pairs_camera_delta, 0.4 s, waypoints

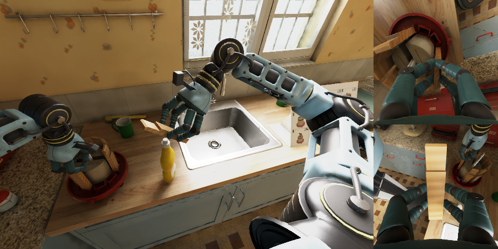R -39 16 384, -59 79 15, -56 -54 63, 25, tips 19 -21 130, 19 21 130, -19 20 130, -19 -21 130. L -354 133 478, -19 72 66, -10 66 -75, 0, tips 19 4 129, 19 -5 130, -19 -8 131, -19 12 131. Base. Head -34 40. Camera 1506, 0 -77 -64

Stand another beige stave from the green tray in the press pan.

R: position x=+0 y=+0 z=+0 grip=-15 thumb thumb_x=+0 thumb_y=+20 thumb_z=-7 index index_x=+0 index_y=-34 index_z=-18 middle middle_x=+0 middle_y=-34 middle_z=-19 ring ring_x=+0 ring_y=+35 ring_z=-19 | L: position x=+0 y=+9 z=+8 rotation rx=+0.1 ry=+0.0 rz=+0.0 thumb thumb_x=+0 thumb_y=-20 thumb_z=-13 index index_x=+0 index_y=+31 index_z=-23 middle middle_x=+0 middle_y=+33 middle_z=-24 ring ring_x=+0 ring_y=-34 ring_z=-23
